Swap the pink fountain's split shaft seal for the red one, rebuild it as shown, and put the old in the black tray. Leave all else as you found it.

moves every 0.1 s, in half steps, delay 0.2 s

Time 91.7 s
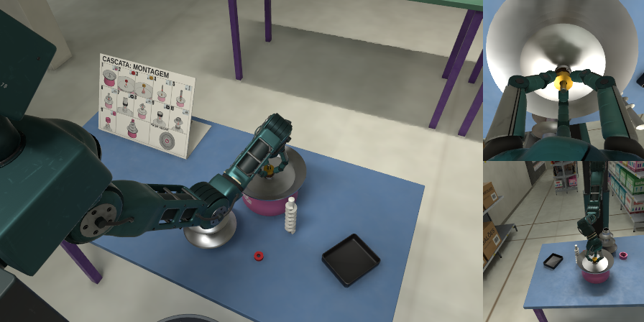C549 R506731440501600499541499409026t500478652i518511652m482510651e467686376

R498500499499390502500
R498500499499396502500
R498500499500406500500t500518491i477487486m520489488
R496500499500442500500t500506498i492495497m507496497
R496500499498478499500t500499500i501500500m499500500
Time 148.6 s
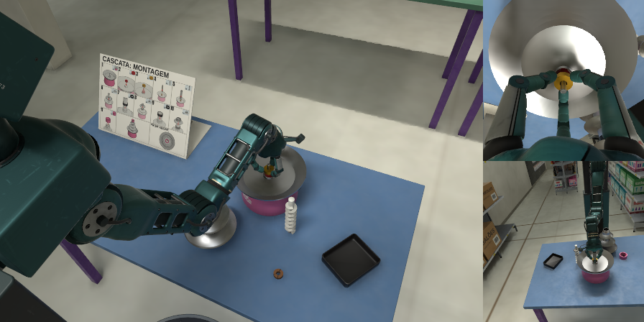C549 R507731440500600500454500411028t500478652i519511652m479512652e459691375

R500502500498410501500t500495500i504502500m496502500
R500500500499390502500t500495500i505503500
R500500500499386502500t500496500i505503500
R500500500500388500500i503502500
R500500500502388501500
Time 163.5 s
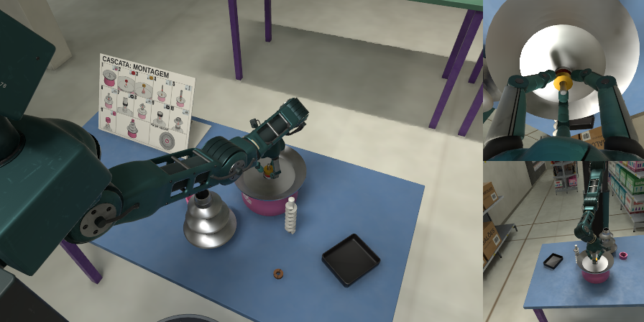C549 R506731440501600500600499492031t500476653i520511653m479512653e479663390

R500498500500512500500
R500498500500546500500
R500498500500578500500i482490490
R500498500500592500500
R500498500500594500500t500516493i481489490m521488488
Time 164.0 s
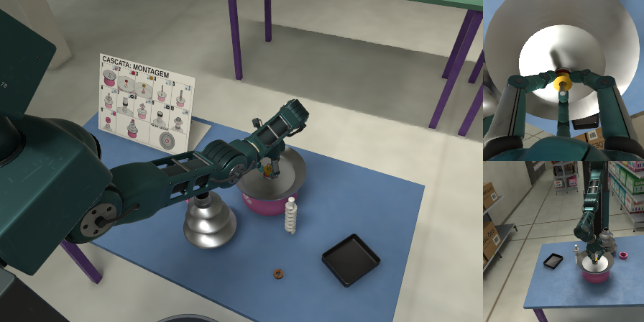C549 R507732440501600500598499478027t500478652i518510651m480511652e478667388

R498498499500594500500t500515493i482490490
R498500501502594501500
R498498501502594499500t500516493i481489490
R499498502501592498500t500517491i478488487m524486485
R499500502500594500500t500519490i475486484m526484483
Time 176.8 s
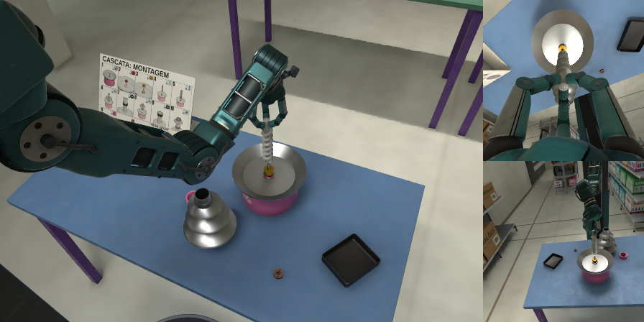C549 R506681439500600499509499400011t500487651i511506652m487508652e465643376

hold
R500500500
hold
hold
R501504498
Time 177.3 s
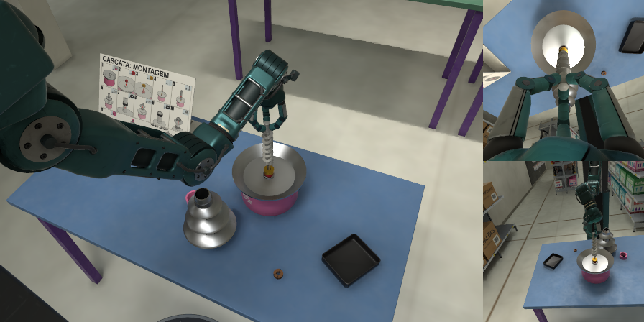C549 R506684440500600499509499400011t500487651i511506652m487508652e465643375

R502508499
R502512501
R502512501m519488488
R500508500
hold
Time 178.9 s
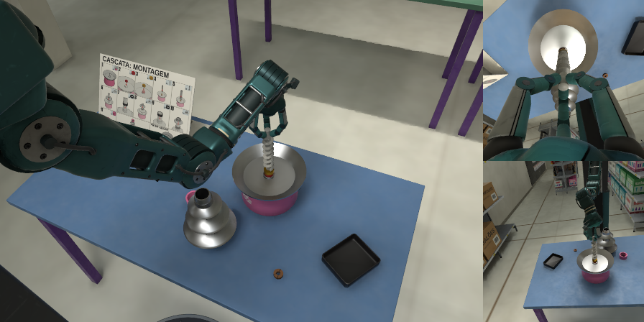C549 R507690440500600499509499400011t500487651i511506652m487508652e464644375

Rt500511495i486491491m515490491
Rt500504498i495497497m505497497
Rt500499500i501500500m499500500
Rt500499500m499501500
R500498500t500498500i501501500m499501500
R500486500t500498500i502501500m498501500
R500474500t500494500i506504500m495503500
R500466500t500490500i509505500m492505500
R500462500m494504500
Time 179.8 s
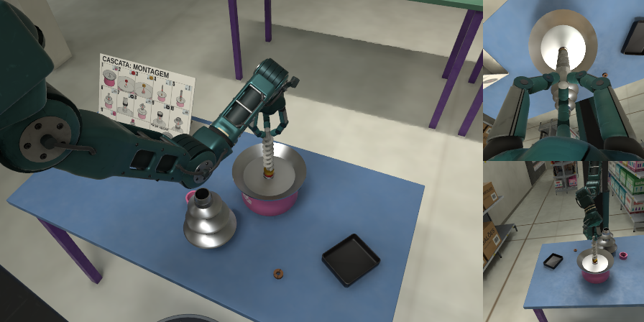C549 R507688440500600500509500400017t500483652i514508652m484509652e464644375

R495460496500502500500
R486462490
R466464475498504499500i501501500
R446464458498508499500t500497500i504502500m497502500
R428476442499510502500t500491500i508505500m492505500
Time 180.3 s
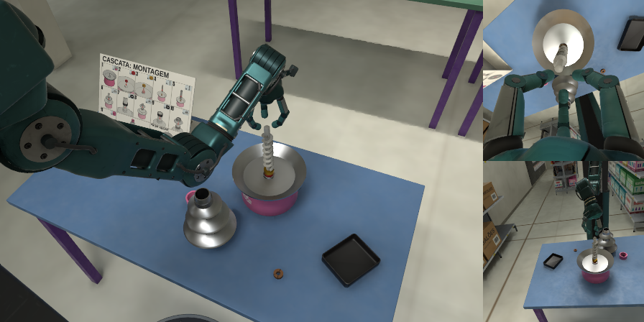C549 R504678438500600500508500400035t500474652i522513652m478513652e465644375

R418492433499510502500t500489500i510506500m491505500
R412514431498510501500
R413530436498510501500i504502500m496502500
R416540441499510502500
R419548442500512500500
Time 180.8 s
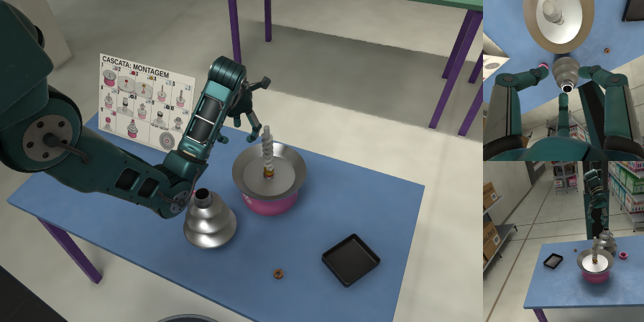C549 R484676422500600500499500400057t500463652i532518652m469518652e452654364

R425558444498512499500
R433564446498512501500
R446566458499510502500
R461564471500510500500
R479550485
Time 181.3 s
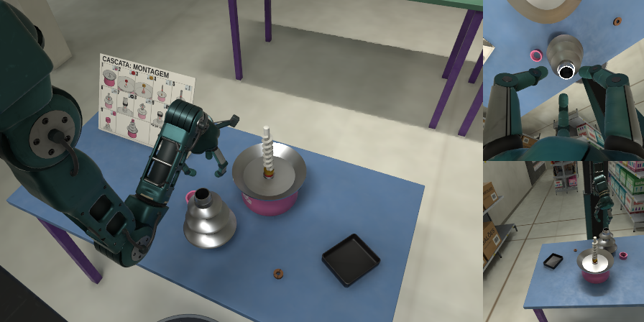C549 R464690408500600499488499401058t500462652i532519652m468518652e433662342

R493534496500504500500
R500528500
R500526500
R500514500
R500504500
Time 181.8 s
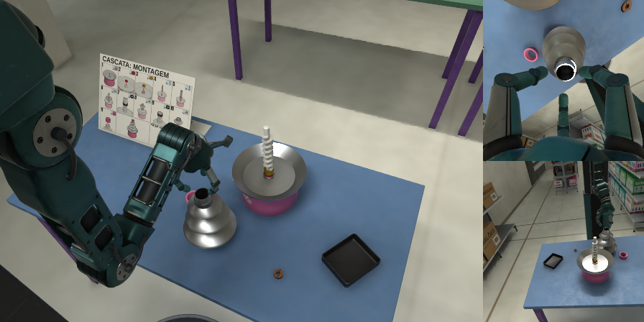C549 R460702405500600499484499401058t500462652i532519652m468518652e427662332

hold
hold
R499510496
R496520493
R496530493
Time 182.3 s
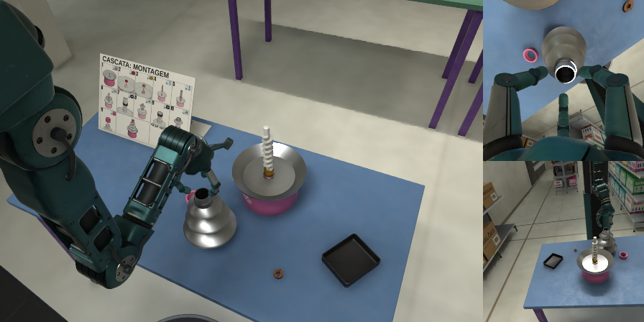C549 R460703405500600499484499401058t500462652i532519652m468518652e427662332

R499536496
R501530498
R501520498
R501510498
R502504499
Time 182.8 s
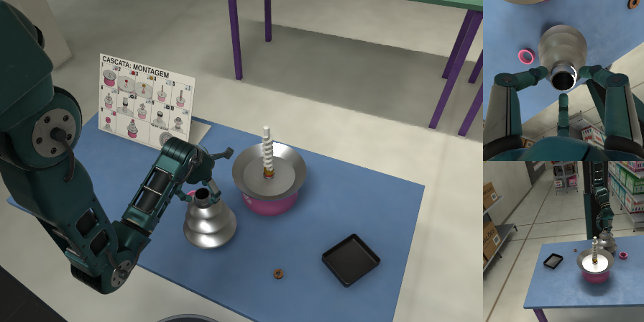C549 R459711404500600499484499401058t500462652i532519652m468518652e425662330

hold
R500500500
Rt500502500i498499500m502499500
Rt500507500i493496500m507496500
Rt500511500i490494500m510494500
Rt500511500i490494500m510494500
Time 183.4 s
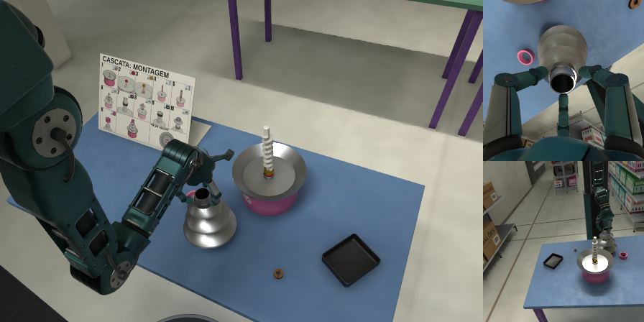C549 R460712403500600499484499401056t500463652i531518652m469518652e425662329

Rt500502500i495497499m504497499
Rt500512495i484491492m517490492
Rt500519491i476486486m525485485
Rt500521491i476486486m526485485
Rt500522490i474485484m528484483
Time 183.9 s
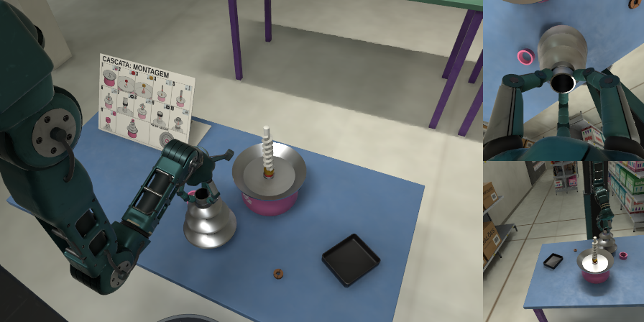C549 R460712403500600499484499401038t500472652i523513652m476514652e425662329

R500490500t500524488i471483481m531482480
R500480500t500526487i470482480m532481479
R500472500
R499474502
R500478500
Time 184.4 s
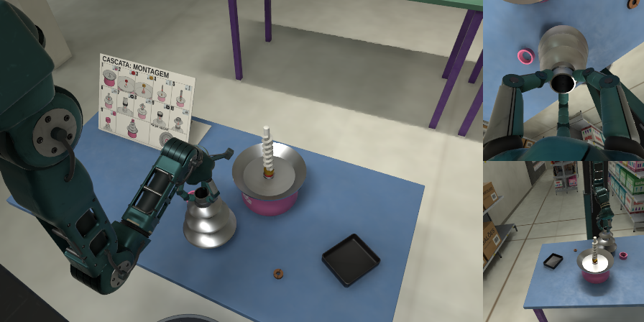C549 R460710403500600499484499401037t500473651i522513651m477513651e425662329

hold
R500494500
hold
hold
hold
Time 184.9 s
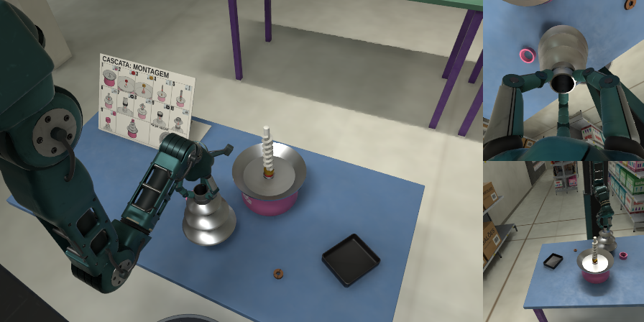C549 R460707403500600499484499401037t500473651i522513651m477513651e425662330

R501484502
R503468505
R505444512500498500500
R507424519
R508412528500498500500
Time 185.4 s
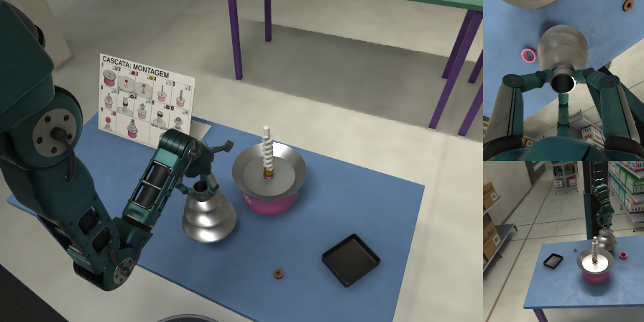C549 R460703404500600499484499401037t500473651i522513651m477513651e426662331

R512410537500498500500
R515414546499498502500
R520416552499498502500
R519418554500498500500m531480479
R520422552m531480479
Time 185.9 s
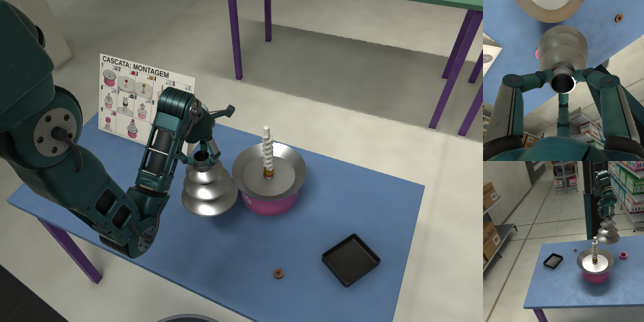C549 R463681414500600499486499401037t500473651i522513651m477513651e434661346

R522422551m531480479
R526420552m531480479
R527422554m531480479
R529426555m531480479
R534424554m531480479
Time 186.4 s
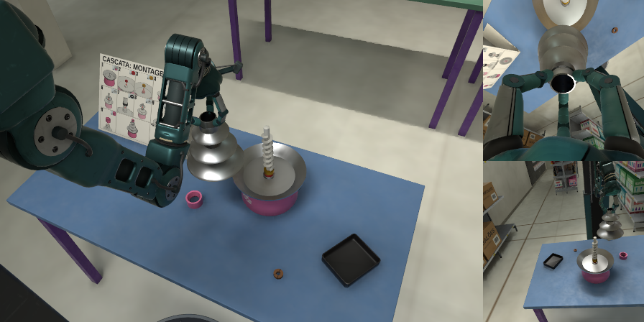C549 R470661428500600499487499401037t500473651i522513651m477513651e446653370

R539424550i470482481m531480479
R543424544i470482481m531480479
R546426541i470482481m531480479
R555430531502502501500i470482481m531480479
R566434518502504501500i471482481m531480479
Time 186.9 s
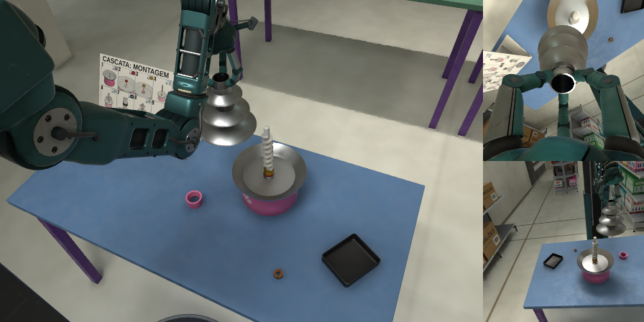C549 R480642442500600499487499401037t500473651i522513651m477513651e457638388

R575444500501506498500m531480479
R580458485501506498500m531480479
R573484472502508499500m531480479
R562508469502508501500i471482481m531480479
R537522476500506500500i471482481m531480479
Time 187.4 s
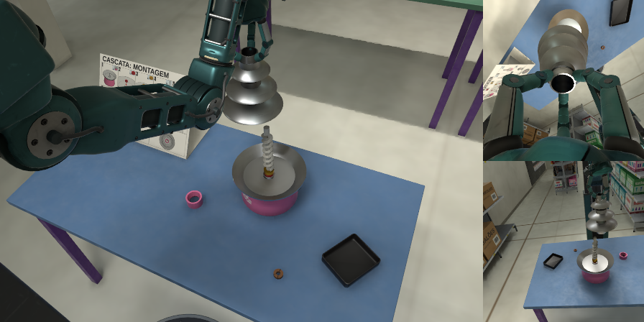C549 R499629443500600499482499402037t500473651i522513651m477513651e470623394

R516520488i471482481m531479479
R503510497501502498500i471482481m531479479
Ri471482481m531479479
Ri471482481m531479479
Ri471482481m531479479
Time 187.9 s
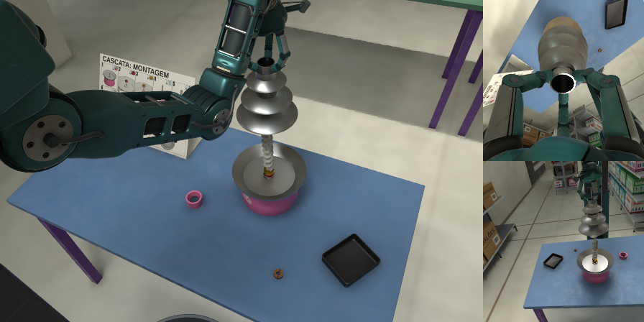C549 R506634439500600499478499402037t500473651i522513651m477513651e474625389

Ri471482481m531479479
Ri471482481m531479479
Ri471482481m531479479
Ri471482481m530479479
R499494498i471482481m530479479
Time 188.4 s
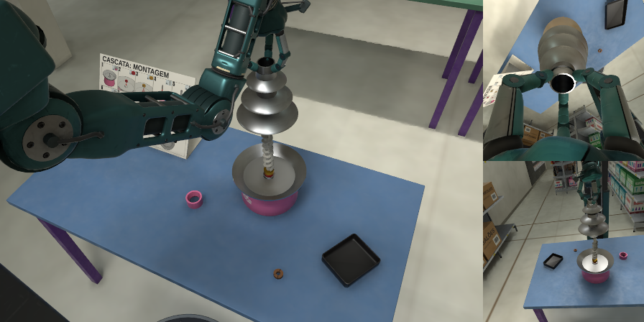C549 R506633439500600499478499402037t500473651i522513651m477513651e474625389

Ri471482481m530479479
R499494498i471482481m530479479
Ri471482481m530479479
R498500499i471482481m530479479
R498510499i471482481m530479479
R498520501i471482481m530479479
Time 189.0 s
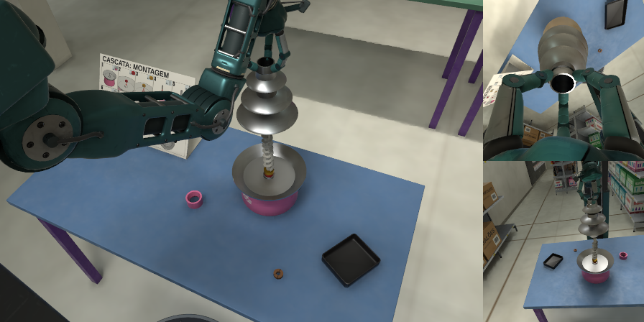C549 R506633439500600499478499402037t500473651i522513651m477513651e474625389

R498524501t500526487m530479479
R498528499m530479479
R498530499i471482482m530478479
R498534499500498500500i471482482m530478479
R498534499500494500500i471482482m530478479
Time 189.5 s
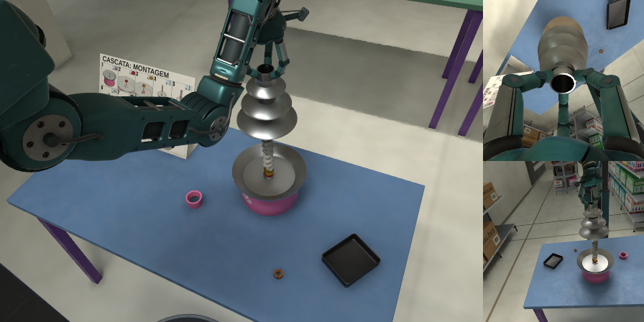C549 R506639440500600499478499402037t500473651i522513651m477513651e472629387

R499542498500486500500i471482482m530478479
R501550498500474500500i471482482m530478479
R501560498500464500500i471482482m530478479
R499562498502462501500i471482482m530478479
R499562498502462501500i471482482m530478479
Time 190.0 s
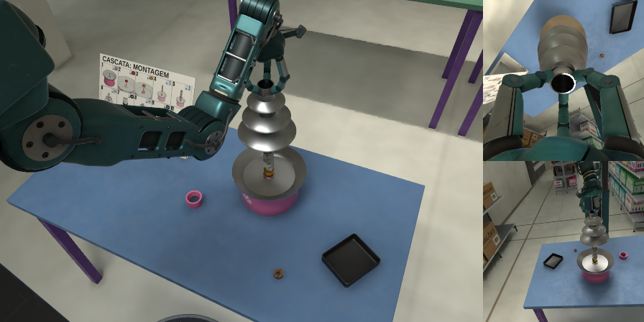C549 R506652440500600499489499401037t500473651i522513651m477513651e470634383

R500558500500464500500i471482482m530478479
R498552501500466500500i471482482m530478479
R498548501502466501500i471482482m530478479
R499540498502470501500i471482482m530478479
R499532496500478500500i471482482m530478479
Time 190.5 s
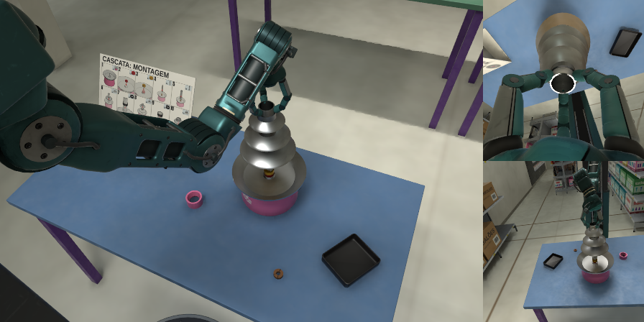C549 R506669440500600499524499403037t500473651i522513651m477513651e469638379

R499518498500486500500i471482482m530478479
Ri471482482m530478479
R498496499i471482482m530478479
Ri471482482m530478479
Ri472482482m530478479
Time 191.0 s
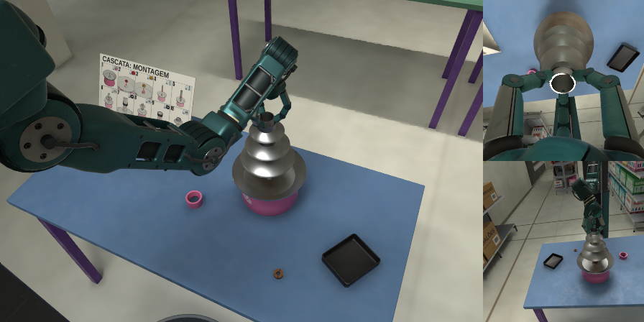C549 R506677440500600499541499409037t500473651i522513651m477513651e469639378

Ri472482482m530478479
R501498498i472482482m530478479
R503504497500498500500i472482482m530478479
R504508495500492500500t500526486i472482482m530478478
R501510496500484500500i472482482m530478478
R501510498500476500500i472482482m530478478
R500510500500470500500i472482482m530478479
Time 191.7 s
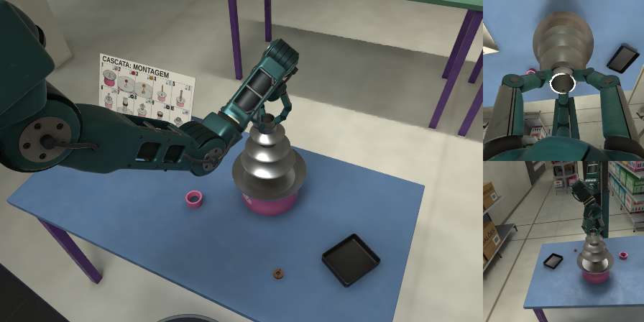C549 R506679439500600499543499410037t500473651i522513651m477513651e470639378

R500508500500470500500i472482482m530478479
R498508499500474500500i472482482m530478479
R498504499500460500500i472482482m530477479
R498498499500434500500i472482482m530477478
R500494500500416500500i472482482m530477478
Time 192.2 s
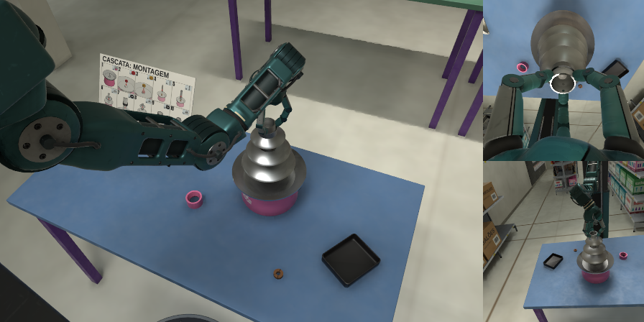C549 R507683439500600499564499423036t500473651i522513651m477513651e472636380

R498494499500410500500i472482482m530477478
R498496499502432501500i472482482m530477478
R498502499499470502500i472482482m530477478
R499506498i472482482m530477478
R499506498500500500500i472482482m530477478
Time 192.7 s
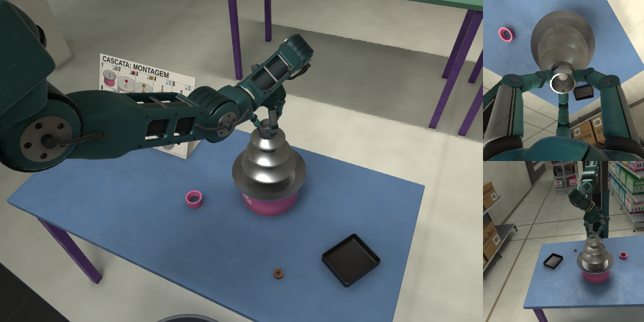C549 R506683440501600500598499479036t500473651i522513651m477513651e478624387

R499504498i472482482m530477478
Ri472482482m530477478
R497498497i471482482m529478479
Ri472482482m529478479
Ri472482482m530478479
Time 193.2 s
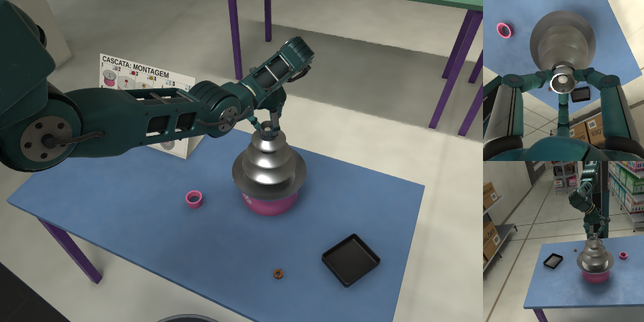C549 R507685440501600500598499482036t500473651i522513651m477513651e478623388

R497498497500526500500i471482482m530478479
R497498497500566500500i471482482m529478479
R499498498500592500500i472482482m530477479
R499498498500600500500i472482482m530477479
R499498498500602500500i472482482m530477479
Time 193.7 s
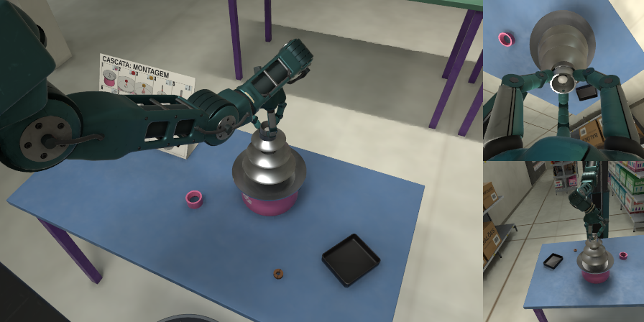C549 R507685440501600500592499461036t500473651i522513651m477513651e476628385

R499498498500602500500i472482482m529477479
R497498497502602501500i472482482m529477479
R497498497502602501500i472482482m529477479
R499498498500602500500i472482482m529478479
R499498498500602500500t500525487i473483483m529480480
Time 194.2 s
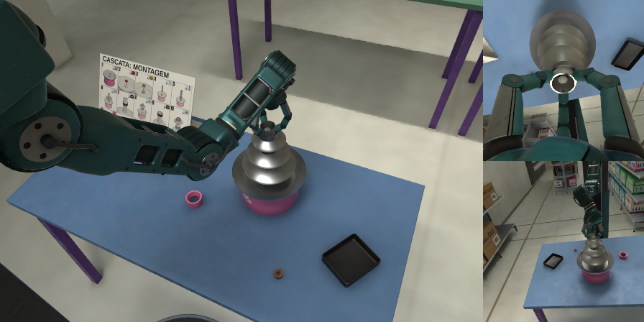C549 R506686440500600499525499403036t500473651i522513651m477513651e467642376

R499500498501576498500t500512495i486491494m515489493
R497498497501536498500t500499500i500500501m501500500
Ri501500500m499500500
R499498498500502500500t500499500i501501500m499501500
R499500498498472499500t500499499i501501499m498501499
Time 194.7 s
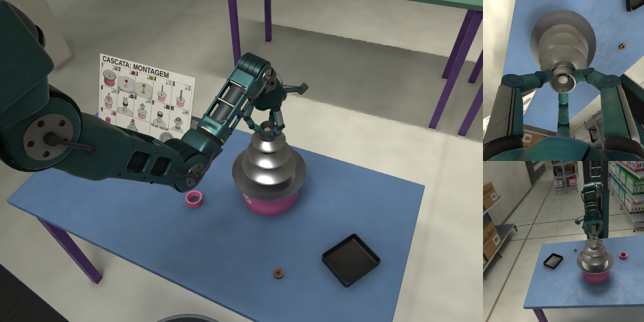C549 R506685439499600500455499411038t500472651i523513652m477513652e459647374

R499500498498428499500t500498500i502501500m498501500
R498500499500398500500t500495500i506504500m494503500
R500500500502388501500t500494501i507504500
R502500501502388501500t500495501m495503501
R504500501500388500500t500499501
